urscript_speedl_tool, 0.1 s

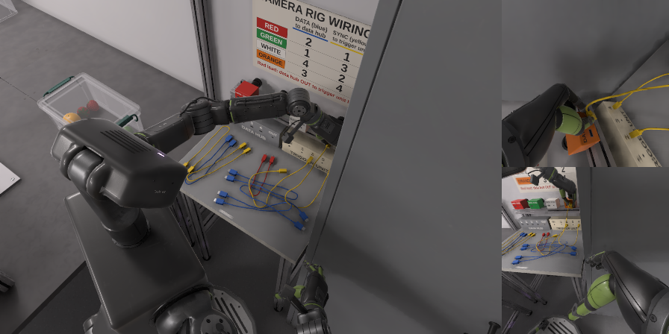R 102 950 313, -44 78 44, 71 1 70, 96, tips 15 -12 123, 21 106 124, 4 106 125, -13 107 122, -28 104 102. L 248 909 744, 22 91 36, -83 -2 56, 0, tips 18 -37 124, 16 -54 125, 7 -45 63, -11 -43 56, -22 -42 51. Base. Camera 1085, -1 81 58, 100 1 0

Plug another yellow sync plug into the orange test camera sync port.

speedl(in_tool([0.001, -0.004, -0.002, 0.00, 0.00, 0.00]), a=5) # right
rq_move(0) # right
set_thumb([0.000, 0.000, 0.000]) # right
set_index([0.000, 0.000, 0.000]) # right
set_middle([0.000, 0.000, 0.000]) # right
set_ring([0.000, 0.000, 0.000]) # right
set_little([0.000, 0.000, 0.000]) # right
speedl(in_tool([0.002, 0.000, -0.004, 0.00, 0.00, 0.00]), a=5) # left
rq_move(255) # left
set_thumb([0.000, 0.000, 0.000]) # left
set_index([0.000, 0.000, 0.000]) # left
set_middle([0.000, 0.000, 0.000]) # left
set_ring([0.000, 0.000, 0.000]) # left
set_little([0.000, 0.000, 0.000]) # left
set_base([0.000, 0.000, 0.00])
